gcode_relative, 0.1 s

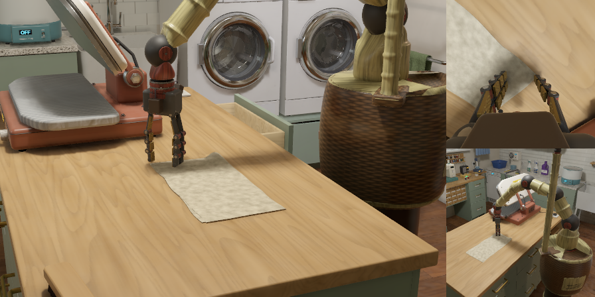R 494 494 929, -1 1 -100, 100 0 -1, 66. Camera -306 1965 1505, 37 -87 -32, -92 -40 0

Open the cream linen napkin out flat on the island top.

G91 G1 X0.2 Y-0.2 Z-1.7 A0.0 B0.0 C0.0 S65.4
